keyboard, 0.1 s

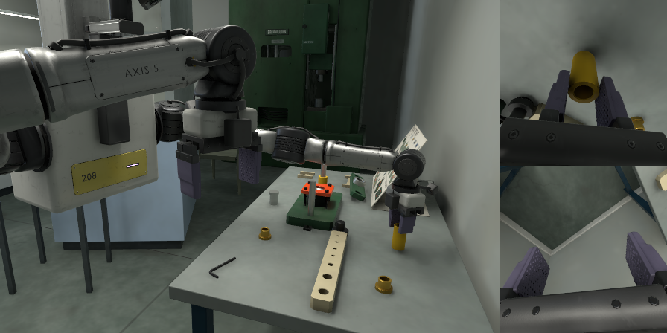R -40 150 484, 0 100 0, 75 0 66, 94. L 417 395 875, 0 100 0, 21 1 -98, 34. Base. Camera 1288, 0 26 97, 100 -1 0

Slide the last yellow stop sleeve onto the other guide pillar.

L> a3 r19 w2 x34
